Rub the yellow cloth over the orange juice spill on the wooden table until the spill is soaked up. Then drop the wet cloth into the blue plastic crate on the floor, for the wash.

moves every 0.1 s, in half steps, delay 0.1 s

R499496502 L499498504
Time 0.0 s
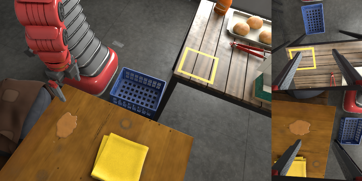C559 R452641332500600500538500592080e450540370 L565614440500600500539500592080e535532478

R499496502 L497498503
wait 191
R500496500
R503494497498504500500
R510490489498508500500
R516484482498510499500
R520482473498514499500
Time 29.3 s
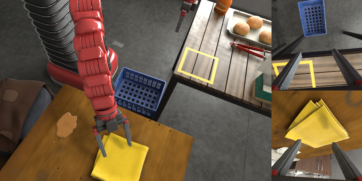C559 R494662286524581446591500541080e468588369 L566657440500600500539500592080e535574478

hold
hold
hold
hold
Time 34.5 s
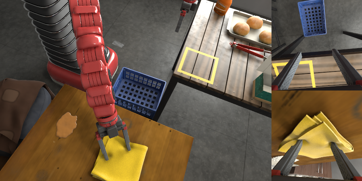C559 R495675285524580445591500540074e467600368 L565657440500600500539500592080e535574478

R497500503500500500500
hold
hold
L499498502
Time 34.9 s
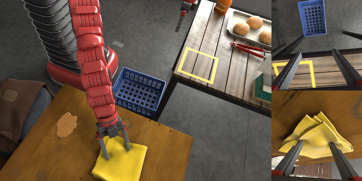C559 R495675285524580446591500540070e467600368 L565657440500600500539500592080e535574478

R499502502500500502495
hold
R497500503500500500495
R497500503
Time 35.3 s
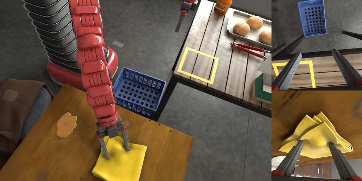C559 R495675285524580446591500540065e467600368 L565657440500600500539500592080e535574478

hold
hold
R497500503502500501494
hold
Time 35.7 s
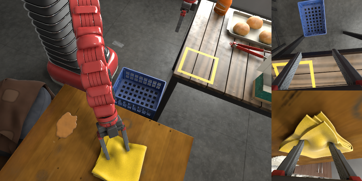C559 R495675285524580445591500540065e467600368 L565657440500600500539500592080e535574478

hold
R499500502
R499500502500500500495
hold
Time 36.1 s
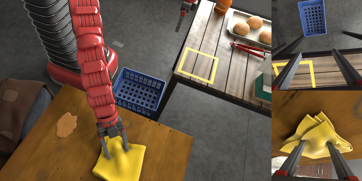C559 R495675285524581446591500540059e467600367 L565657440500600500539500592080e535574478

hold
hold
R497500503500500500494
hold
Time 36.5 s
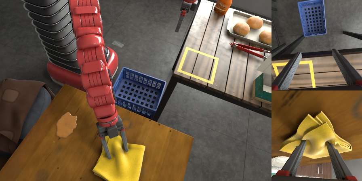C559 R495675285524581446591500540055e467600368 L565657440500600500539500592080e535574478

hold
hold
R499500502500500500495
hold
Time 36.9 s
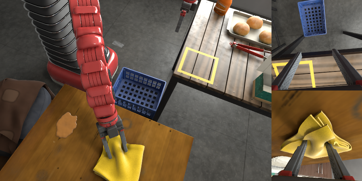C559 R495675285524581446591500540049e467600368 L565657440500600500539500592080e535574478

hold
hold
R497500503500500502494
hold
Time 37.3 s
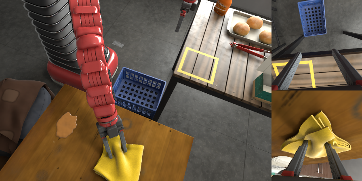C559 R495675285524580446591500540045e467600368 L565657440500600500539500592080e535574478

hold
hold
R499500502500500500495
hold
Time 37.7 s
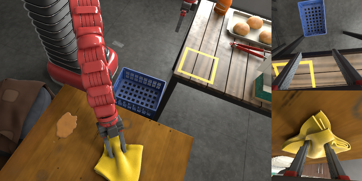C559 R495675285524581446591500540039e467600368 L565657440500600500539500592080e535574478

hold
hold
R497500503500500500494
hold
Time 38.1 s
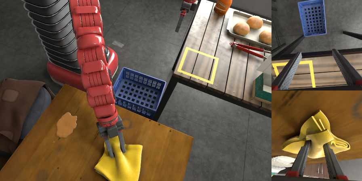C559 R495675285524580446591500540035e467600368 L565657440500600500539500592080e535574478

hold
hold
R499502502502500500494
hold
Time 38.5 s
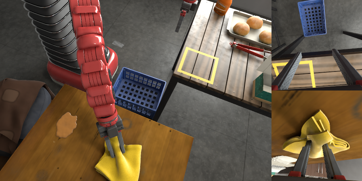C559 R495675285524580445591500540029e467600368 L565657440500600500539500592080e535574478

hold
R497500503
R497500503500500502494
hold
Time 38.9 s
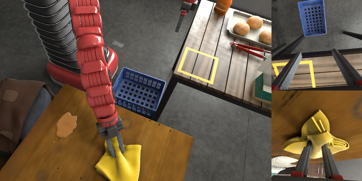C559 R495675285524580446592500540024e467600367 L565657440500600500539500592080e535574478

hold
R499500502500500500500
R499500502500500500493
hold
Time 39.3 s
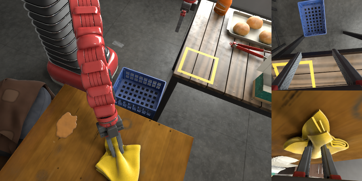C559 R495675285524581446591500540020e467600368 L565657440500600500539500592080e535574478

R497500503500500500492
R497502503500500500492
R497502503500500500493
R499502502500500500493
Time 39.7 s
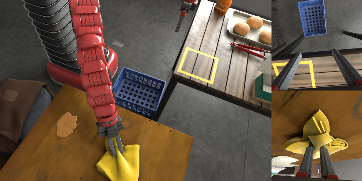C559 R495675285524580446592500540014e467600368 L565657440500600500539500592080e535574478

R499500502502500500493
hold
hold
R497486505
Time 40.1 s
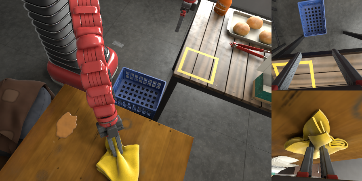C559 R495675285524580446592500540013e467600368 L565657440500600500539500592080e535574478

R497470505
R497454505500500502500
R497446505
R494446508
